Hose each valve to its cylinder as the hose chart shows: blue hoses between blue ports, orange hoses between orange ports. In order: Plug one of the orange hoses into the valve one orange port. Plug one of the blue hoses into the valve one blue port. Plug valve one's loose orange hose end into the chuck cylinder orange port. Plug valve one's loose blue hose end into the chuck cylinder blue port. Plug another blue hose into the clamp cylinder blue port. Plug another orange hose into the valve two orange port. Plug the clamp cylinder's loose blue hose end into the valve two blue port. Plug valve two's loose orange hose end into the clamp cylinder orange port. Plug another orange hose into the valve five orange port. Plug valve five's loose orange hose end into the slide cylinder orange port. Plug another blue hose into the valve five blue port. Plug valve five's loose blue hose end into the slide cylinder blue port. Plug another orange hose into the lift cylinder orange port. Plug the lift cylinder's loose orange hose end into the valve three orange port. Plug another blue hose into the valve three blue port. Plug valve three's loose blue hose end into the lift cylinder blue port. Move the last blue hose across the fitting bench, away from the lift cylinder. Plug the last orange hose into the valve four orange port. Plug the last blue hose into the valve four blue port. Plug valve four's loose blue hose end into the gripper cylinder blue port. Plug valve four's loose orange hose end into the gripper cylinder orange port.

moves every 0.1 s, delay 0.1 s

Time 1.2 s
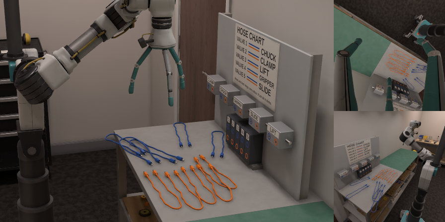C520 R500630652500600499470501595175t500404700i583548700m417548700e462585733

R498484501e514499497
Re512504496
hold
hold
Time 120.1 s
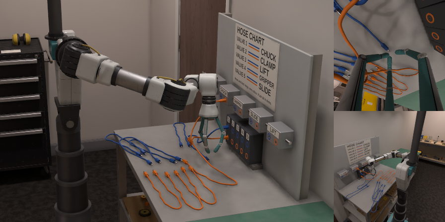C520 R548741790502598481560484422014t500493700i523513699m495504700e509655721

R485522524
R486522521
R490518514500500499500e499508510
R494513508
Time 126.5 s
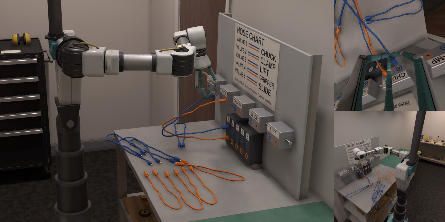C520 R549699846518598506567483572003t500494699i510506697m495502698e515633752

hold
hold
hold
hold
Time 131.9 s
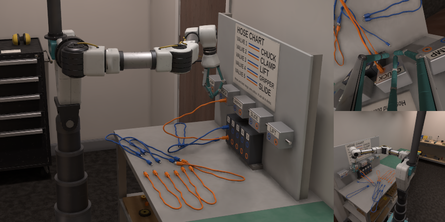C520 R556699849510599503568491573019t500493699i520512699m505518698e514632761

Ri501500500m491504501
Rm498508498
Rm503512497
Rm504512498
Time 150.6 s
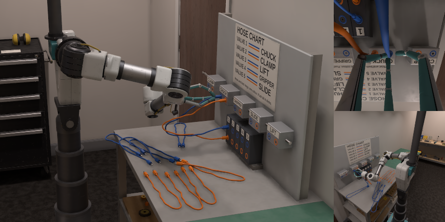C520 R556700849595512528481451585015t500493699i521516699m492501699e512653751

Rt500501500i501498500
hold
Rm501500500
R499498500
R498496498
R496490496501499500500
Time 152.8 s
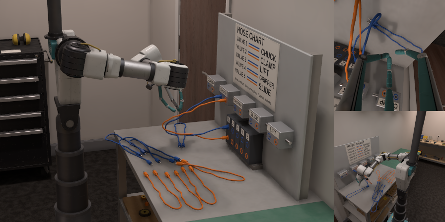C520 R517719857542591501499500600014t500494699i523513700m494503700e510651768

R499525494506534509500
R500521494506538505500e492524502
R500519494506540503500e492521504
R500517495506540500500e493517505
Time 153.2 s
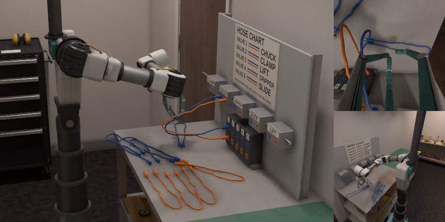C520 R516729855529595493539495592014t500494699i523513700m494503700e507660769

R499516494505540499500e496507505
R499514495505540497500e496505506
R499513495505541497500e498500506
R500513494504541496500e498501506
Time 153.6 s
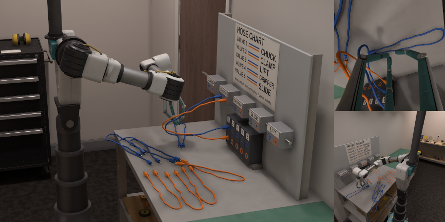C520 R516734853525596486577489563014t500494699i523513700m494503700e505664771

R500512493504541496500e498502505
R500511493504540496500e499499505
R500511493504540495500e499500503
R500510491504540495500e501497501
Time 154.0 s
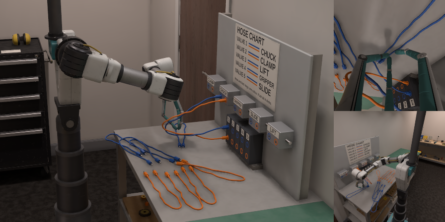C520 R516739850521596479597483519014t500494699i523513700m494503700e505664773

R500509488503540495500e502497497
R500508486503540496500e501502493
R500508484504540496500e500508490
R500508482504541496500
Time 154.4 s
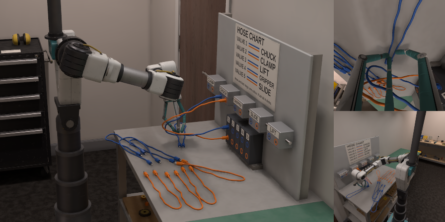C520 R516742845515596474593478472014t500494699i523513700m494504700e505663773

R501508480505539497500
R501507482505532498500
R500506485504522499500
R499503492
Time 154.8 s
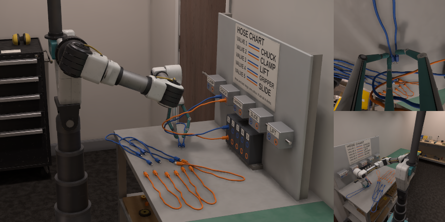C520 R516745839507597475572478434014t500494699i523513700m494504700e505669766

R499500497501505500500
hold
hold
hold
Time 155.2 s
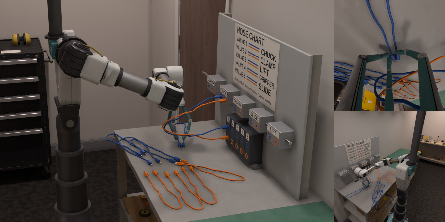C520 R516746837505597476567479429014t500494699i523513700m494504700e505670763

hold
hold
R497503500500502499500
R496507500500504499500
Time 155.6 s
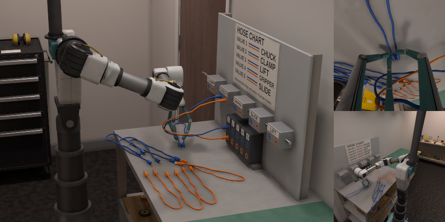C520 R516746837505597476567479429014t500494699i523513700m494504700e505670763

R495512500500504499500
R496513501500504500500
R497512501
R498509501
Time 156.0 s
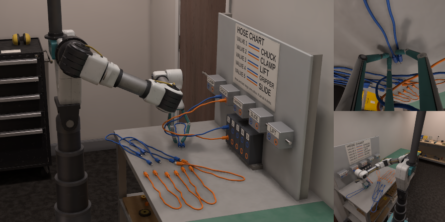C520 R515750837504597476563479425014t500494699i523513700m494504700e503673763

hold
hold
R499503499500500500500t500498501
Rt500497502
Rt500496503
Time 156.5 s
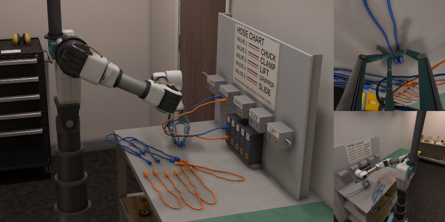C520 R515751837505597476563479425013t500495699i522514699m494504700e503673763

Rt500495503
Rt500494503
Rt500493502
Rt500495501i492494500m506496496
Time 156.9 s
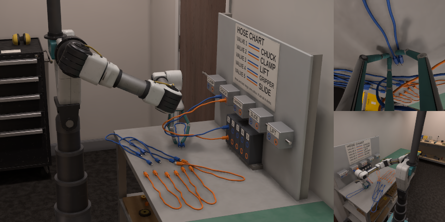C520 R515751837505597477563479425013t500495700i522514699m494504700e503673763

Rt500503498i485491495
Rt500507496i485491495
Rt500511495i485491494m504497498
Rt500513495i487492495
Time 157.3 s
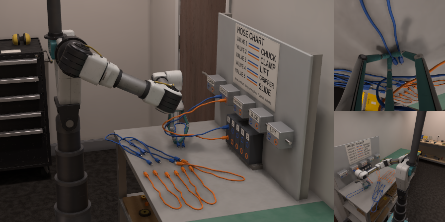C520 R515751837504597476563479425003t500495698i512507697m496503698e503674763

Rt500512496
Rt500506499i487491495
Rt500503500i488491495
R499501500t500504500
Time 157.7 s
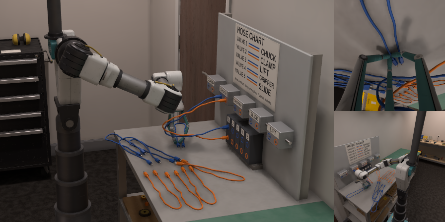C520 R515752837504597476563479425002t500497698i510508697m495504698e503674763

Rt500505499i487491495
Rt500507498
Rt500508498
Rt500509497
Rt500510496i487490494
Rt500511495
R501500502t500512495
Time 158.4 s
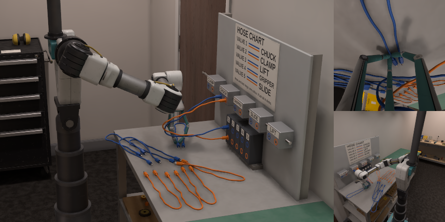C520 R515751837504597476563479425002t500498698i510508697m494505698e503674763

R503497505500499500500t500512494
R505493511500498500500t500510496
R506487518500495500500t500504498e502488516
R503480526500491500500t500502499e502483523
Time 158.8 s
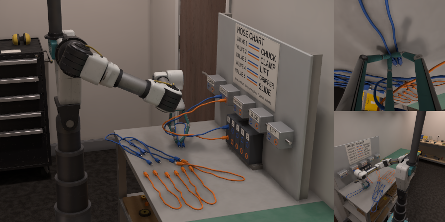C520 R516751839504597476564479426002t500498698i510508697m494504698e503673765

R501473531500487499500t500502499
R499467535500481500500t500503499
R499462536500477500500i486492494
R500458535500472500500
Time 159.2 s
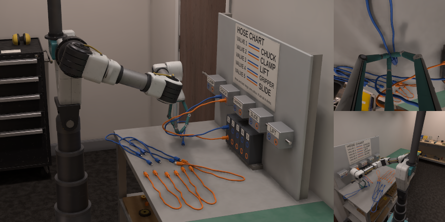C520 R517742850508597477575479438002t500495698i510506697m494502698e503667773

R501455533500470499500i486492494
R502454532501468499500
R504454532501468500500e502466518
R507456530500468500500
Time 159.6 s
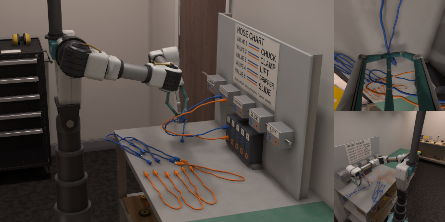C520 R519727862516597482592479468002t500495699i510506697m494502698e504657782

R510457529500468500500
R512459528500468500500
R513459527500467500500
R514460526500467500500t500504499
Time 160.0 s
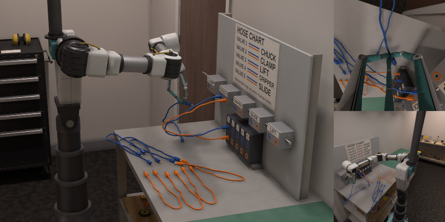C520 R523712872521597489598479505002t500495699i509506697m494502698e504646787

R515462526501467500500i486492494
R516467524501468499500
R518475521501468499500i486492494e500480505
R520487515500469499500
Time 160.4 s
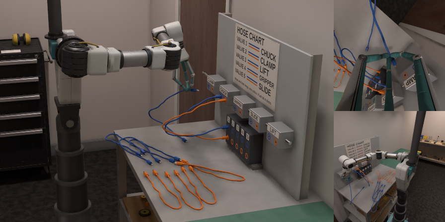C520 R529700881524597499588479542002t500494699i509505697m494502698e503638790

R520496511500471500500
R517502507500477500500
R512503504501483500500
R506502502
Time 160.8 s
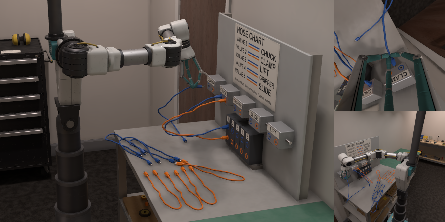C520 R536699885523597506570479568002t500494699i508505697m494501698e504635790

R502500501500496499500
R499499501500499499500
hold
hold
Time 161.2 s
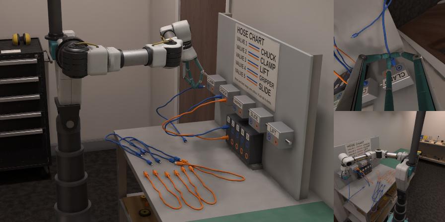C520 R537699886523597508566478572002t500494699i508505697m494501698e504635789

R499499500
hold
hold
hold
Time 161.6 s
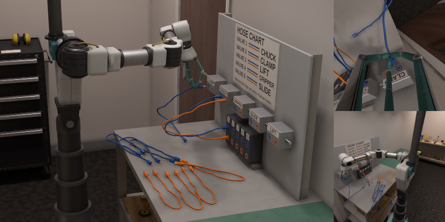C520 R537699886523597508566478572002t500494699i508505697m494501698e504635789

hold
R501498502499496501500
R504498503499491501500
R507498505499488501500
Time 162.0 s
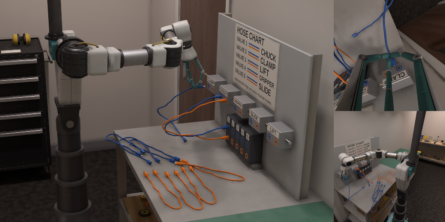C520 R537699886523597508565479573002t500494699i508505697m494501698e504635789

R507499505499487500500
R505499503499491500500
R502499502500495500500
hold
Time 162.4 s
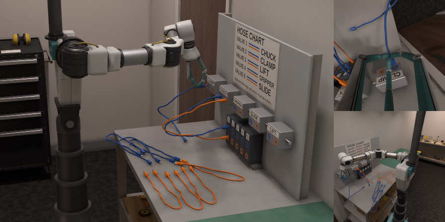C520 R540699887521597510554480582002t500494699i508505697m494501698e504635790

hold
R498499500
hold
hold
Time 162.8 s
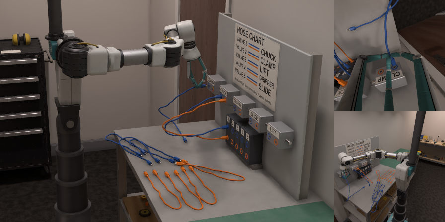C520 R540699887521597510554480582002t500494699i508505697m494501698e504635790

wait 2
R500500500
R501501500
R502502500
R502502501
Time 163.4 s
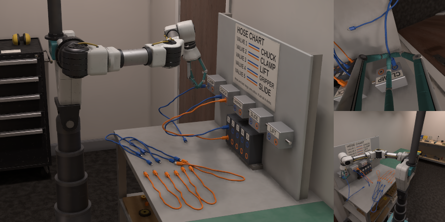C520 R541699887521597510554480582002t500494699i508505697m494501698e504635790

R502502501
R502501501
R502499501
R503497501i486492494
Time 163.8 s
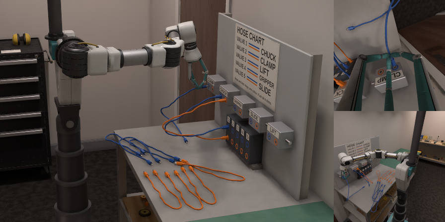C520 R542700887521597510554480582002t500494699i509505697m494501698e504635791

R504496501
R506495501
R507496501
R508496501
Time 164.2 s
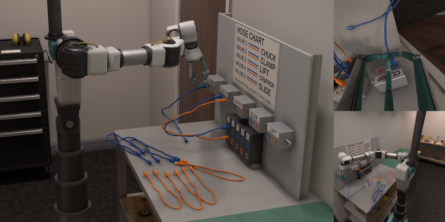C520 R543700888520597510554480582002t500492700i509504697m495500697e503635791

Ri485493494
hold
R503498501
hold
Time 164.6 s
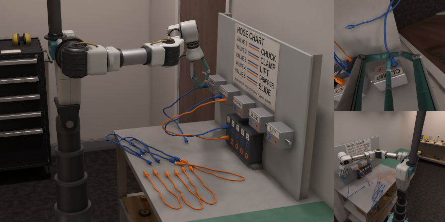C520 R544699888520597510554480582003t500492700i509503697m495499697e503635792

hold
hold
hold
R501499500502499493500t500496500i502504503m494508503
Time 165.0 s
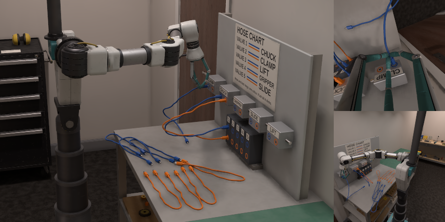C520 R544699888520597510554480582003t500491700i509503697m495499697e503635792

R498500500504497487500t500490499i507507503m489512502e510502480
R494502499506495478500t500490499i507509503m487514503
R490504499507493472500t500495500i506506501m486515503
R487507499507492468500t500500501i501500500m489512503
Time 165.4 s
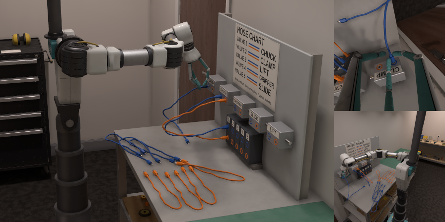C520 R545699888536592515547468583023t500481699i515510700m485509699e505635787

R486506499506492466500t500502500i499498499m500499500
R486506499505492466500m504495499e503512492
R488506500503493465500m505494499e499511501
R490507500501495465500e495512509
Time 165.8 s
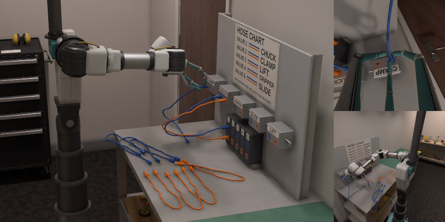C520 R543700888567570525522449583024t500483699i515509699m483510700e508639779

R492507501500496464500e491515516
R493507501499498464500m501500500e487518522
R494508501499499465500e484521526
R495506501498500470500
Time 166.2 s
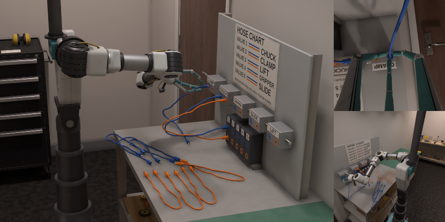C520 R542700888589537529496446584022t500483699i515509699m485509699e506644784

R496504501498500476500e486522518
R497502501499500485500
hold
R499499500
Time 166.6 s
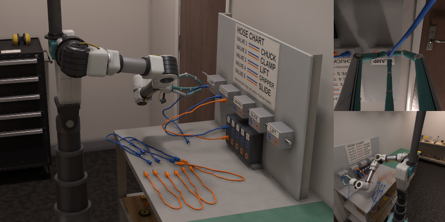C520 R542701888595513528481450585022t500483699i515509699m485509699e501651791

hold
hold
Rt500508501i492495501m508495501
hold
Rt500508500i492495500m507496500
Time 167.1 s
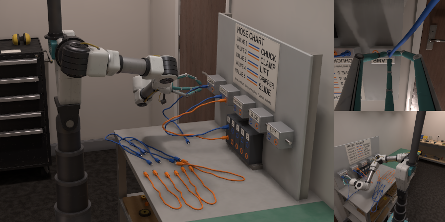C520 R542700888595512528481450585012t500488700i511506700m489506700e501651791

Ri496498499m503498499
hold
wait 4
R502499501e500504498
R506498502499500500500e501506496
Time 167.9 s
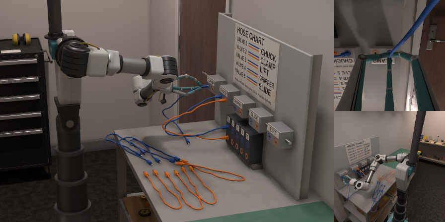C520 R542700888595512528481450585005t500491700i508505700m493504700e501651791

R509498502e501508494
R512498502e502507492
R514499501t500503499i495498499m502499500
R516499501t500505499i492497498m502499501
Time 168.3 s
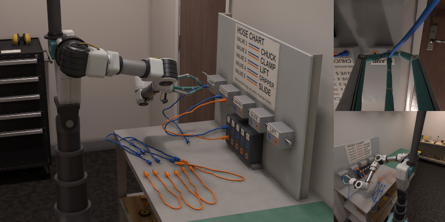C520 R544700889595513529481451585004t500491700i509505700m494503698e501654789

R518500500t500508498i488496496m502500502
R519500500t500510497i485495495m502500502
Rt500511497i484495495
Rt500512496i484495494m502498502
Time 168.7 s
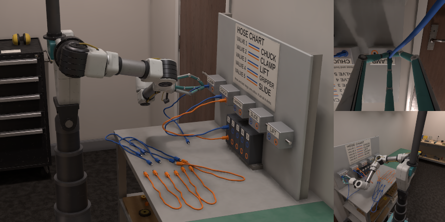C520 R545700889595512529480451585003t500492700i509505701m496503698e501654788

hold
hold
R509501500
R504501500
R498501500
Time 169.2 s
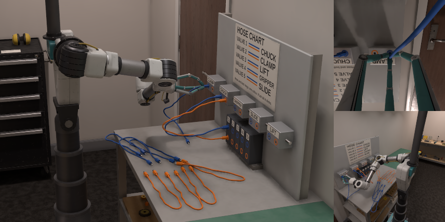C520 R545700889595512529480451585003t500494700i509506700m496504698e501654788

R494501500
R494501501
Rt500499499i494493498m499498500
R496500501t500497499i492489496
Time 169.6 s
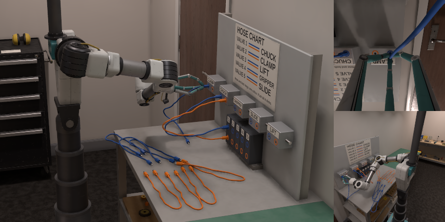C520 R545700888595512528481451585003t500495700i508508701m494505700e501655789

Rt500497499i489486495
Rt500500499i489485494m501499500
Rt500503500i489487494m501499500
Rt500505500m501499500
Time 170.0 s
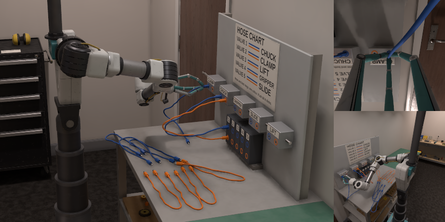C520 R544700889595512528481451585005t500490699i507502701m492503701e501655789

hold
Ri508505499m504500498
Rt500508498i506503498m507500497
Rt500510498i506503499m509500496
Rt500509498i510506501m510497496
